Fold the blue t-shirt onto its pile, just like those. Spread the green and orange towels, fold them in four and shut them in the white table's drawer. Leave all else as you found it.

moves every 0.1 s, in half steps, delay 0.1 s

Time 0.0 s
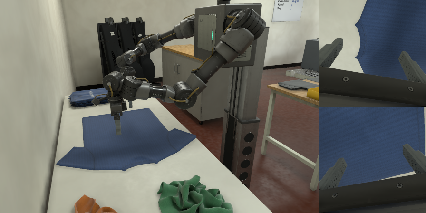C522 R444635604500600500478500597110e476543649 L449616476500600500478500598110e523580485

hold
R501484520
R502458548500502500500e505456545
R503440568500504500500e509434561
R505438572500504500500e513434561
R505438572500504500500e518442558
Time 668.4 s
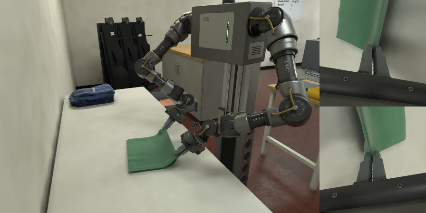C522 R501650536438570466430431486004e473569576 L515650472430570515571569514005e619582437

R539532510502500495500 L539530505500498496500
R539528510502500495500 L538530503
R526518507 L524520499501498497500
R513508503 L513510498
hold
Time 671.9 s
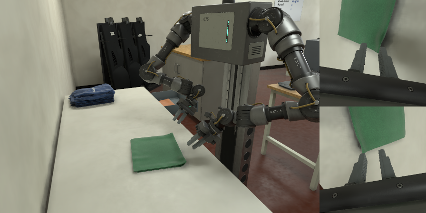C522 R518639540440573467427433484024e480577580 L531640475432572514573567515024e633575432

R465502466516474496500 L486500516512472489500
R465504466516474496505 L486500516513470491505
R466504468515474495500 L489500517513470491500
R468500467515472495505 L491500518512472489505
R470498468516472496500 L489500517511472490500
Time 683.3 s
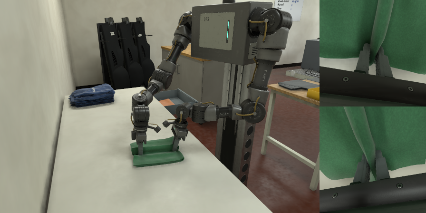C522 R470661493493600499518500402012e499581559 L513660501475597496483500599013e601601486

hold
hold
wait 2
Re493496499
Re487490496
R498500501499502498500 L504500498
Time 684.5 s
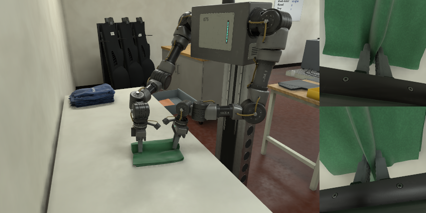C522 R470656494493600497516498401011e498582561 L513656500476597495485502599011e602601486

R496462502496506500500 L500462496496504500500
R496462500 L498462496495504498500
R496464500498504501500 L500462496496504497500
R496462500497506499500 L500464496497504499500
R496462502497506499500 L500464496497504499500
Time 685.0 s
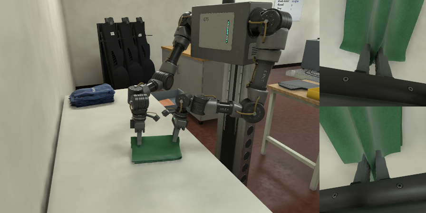C522 R470646494494600494512495401011e501584561 L513645499477597493489504599011e601601489

R495462503496506500500 L501464493496506500500
R495468503494510501500 L500470487493510499500
R496476506489520501500 L497480477488518499500
R496482509487526500500 L496486471484524499500
R496484509484526499500 L495486469484526499500
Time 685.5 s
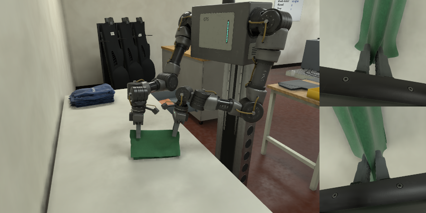C522 R469637495493599490504490401011e507586559 L513637496476596490497510599011e600601489

R496484506484526499500 L495486469485526501500
R497486508485526501500 L495486469485526501500
R497486508485526501500 L494484467483526502500
R498486510484526499500 L496486466482526500500
R497486508484526499500 L495486469484526499500
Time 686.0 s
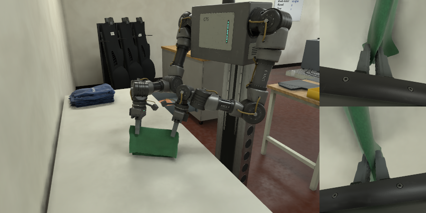C522 R468633497490597478481476405011e514590564 L511633488471594482519524595011e599600483

R496486509482526500500 L495486469484526499500
R498484510483528502500 L493484468485526501500
R503482510485530505500 L488482468487528505500
R506478508488530506500 L485480467486530507500
R509478509486530507500 L483478466486530507500
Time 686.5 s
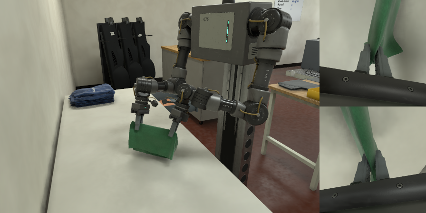C522 R469629498483593467460463416011e520595570 L509629480465591478540536584011e599599477

R510478506485530505500 L481478467486530507500
R510480506485528505500 L481480467488530506500
R510480506485528505500 L481480467486530507500
R511480508485530505500 L481480472488530506500
R511478508485530505500 L482476469486530507500e496492479
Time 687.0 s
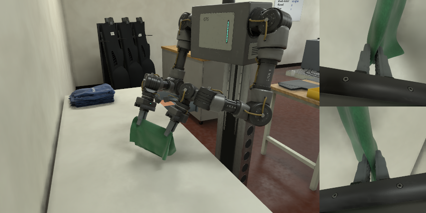C522 R471623500469587462443451434011e517598585 L504624471453585478558549566011e600598471

R511478508485528505500 L482476469488530508500e495492478
R508486507488522504500 L485482476490522507500e498492479
L495494487e501498493
L502500495497502499500e502498495
Le500498496
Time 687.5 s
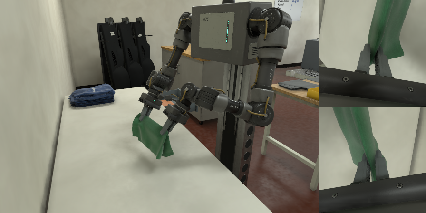C522 R474619501458582461433443452011e503595595 L500619465444581482567557548011e600597468

R497500504501502502500
L503500496
hold
hold
hold
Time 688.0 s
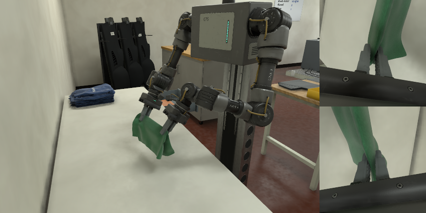C522 R474619501458582461433443452011e503595595 L500619465444581482567557547011e599597468

hold
hold
hold
hold
hold
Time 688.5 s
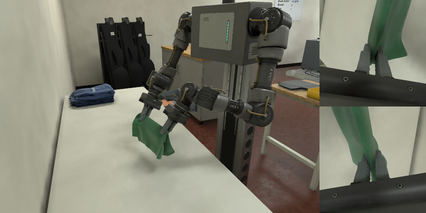C522 R474619501458582461433443452011e503595595 L500619465444581482567557547011e599597468

hold
hold
hold
hold
hold
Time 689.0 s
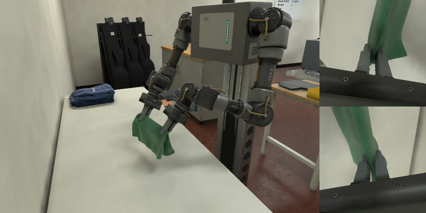C522 R474619501458582461433443452011e503595595 L500619465444581482567557547011e599597468

hold
hold
hold
hold
hold
hold
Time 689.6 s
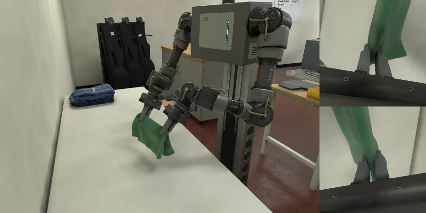C522 R474619501458582461433443452011e503595595 L500619465444581482567557547011e599597468

R497496499495502507500 L493494499495500507500
R497498499491502513500 L496498500490500512500
R498498496489500514500 L497500504489500514500
R501502497491498513500 L502504504492500515500
R505500497489498514500 L502502504490500516500
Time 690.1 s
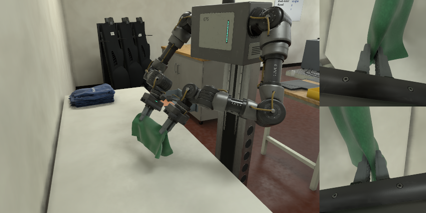C522 R474619500451576457438435456011e485585599 L498618466438575477562565544011e601588448

R502500504489500514500 L505502502490500516500
R502502504489500514500 L503502501490500516500
R496502505491500513500 L503502496491500513500
R489500505 L503500492493500508500
R493500504499502503500 L504500494
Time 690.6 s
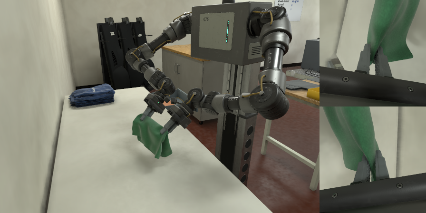C522 R474619501442565450447424462011e461556586 L499619466429564471553576538011e590568428

R500500504499502503500
L501498502498498501500
hold
L498500496
R497498499
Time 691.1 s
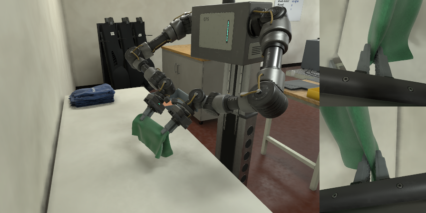C522 R474619501442564451447424463011e460555584 L500619466429564470553576537011e588567427

hold
hold
hold
hold
B499500502
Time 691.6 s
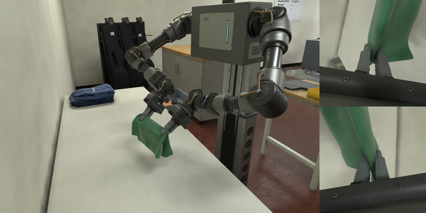C522 R474619501442564451447424463011e460555584 L500619466429564470553576537011e588567427

B496500508
B492500517
B486500527
R504496500 B481499537
L505496497 B476499547
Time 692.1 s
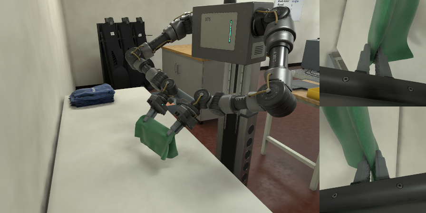C522 R481619497445565447449424460011e462555580 L508619463431564466551576540011e597567429

R504496498 B472499554
B469498560
B466498567
R503498501 B463498571
R503498501501498502500 L503498501 B461497575
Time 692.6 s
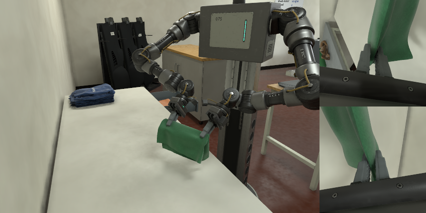C522 R510619484458564436460424450011e473554562 L545619457440564452540576550011e636567443

B460497580
B459497581
R499500503 B458497580
B459497579
B461497576
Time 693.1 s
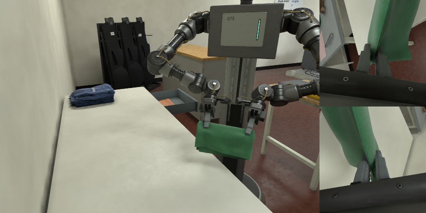C522 R553619478479564426477423440011e493555541 L594619463457564436523576560011e685566476

B463497572
B465497566
B468498560
B472498553
R496500500 L497500499 B477498546
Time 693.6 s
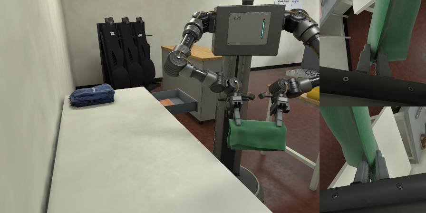C522 R589619484498564423493423436011e516555529 L633619480475563427507577564011e718566517

B481499537
L498502496 B485499527
R496502500 B490499518
R496500500 B496499509
R496500497500500500500 L496500497 B497499503
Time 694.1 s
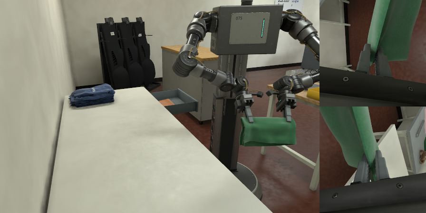C522 R604619490507564424500423436011e528554525 L647619490483563424500577564011e729567539

B492499502
B484499501
B476499499
R501494511 B469499497
B462500495
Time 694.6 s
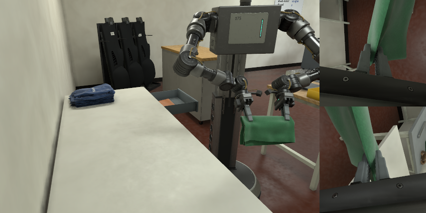C522 R605619496508564424501424435011e529554531 L649619497484564425499576565011e730567548

B456500495
B450500496
B445500498
B440500497
L503496505 B437500498
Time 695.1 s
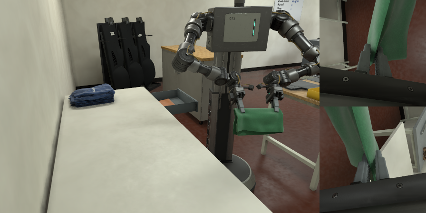C522 R604619523508564424501424435011e528554556 L648619524484564425499576565011e729567573

B432501498
B430501498
B429501499
B428501500
B428501501
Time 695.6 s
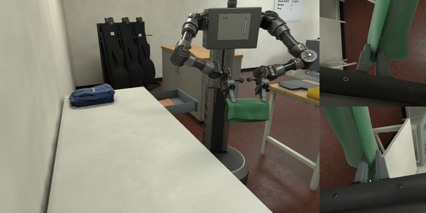C522 R603619561508564424500423436011e527554592 L647619562484564424500576564011e729567609

B429500502
B431500502
B433500501
B436500501
B440500501
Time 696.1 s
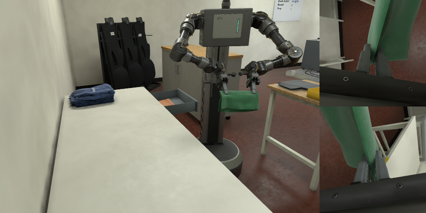C522 R603619599508564424501423436011e527554630 L647619600484563424499577564011e728567647

B444500501
B449500501
B456500501
B462500501
B469500500
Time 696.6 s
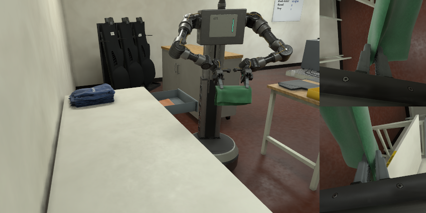C522 R603619627508564424501423436011e527554659 L647619628485563424499577564011e728567677

B476500500
B483500500
B491500501
hold
hold
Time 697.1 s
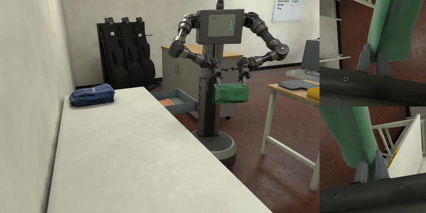C522 R602619637508564424501423436011e526554671 L646619638484563424499577564011e728567689

R501502497500500500500 L501502497500500500500 B500500500
hold
hold
L499498503
hold
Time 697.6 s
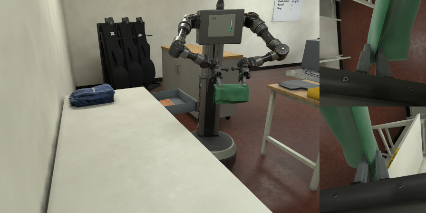C522 R603619636508564424500423436011e527554671 L646619637484563424500577564011e728566688

hold
R499500498
hold
hold
hold
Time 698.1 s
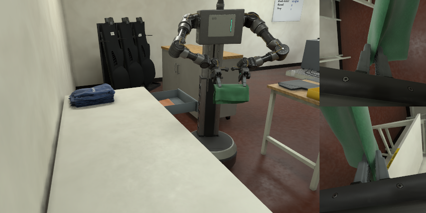C522 R603619636508564424500423436011e527554671 L646619637484563424500577564011e727566688

hold
hold
hold
hold
hold
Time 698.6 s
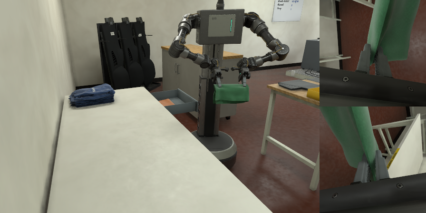C522 R603619636508564424500423436011e527554671 L646619637484563424500577564011e727566688

hold
hold
hold
hold
hold
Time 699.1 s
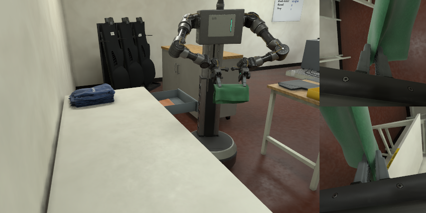C522 R603619636508564424500423436011e527554671 L646619637484563424500577564011e727566688

hold
hold
hold
hold
hold
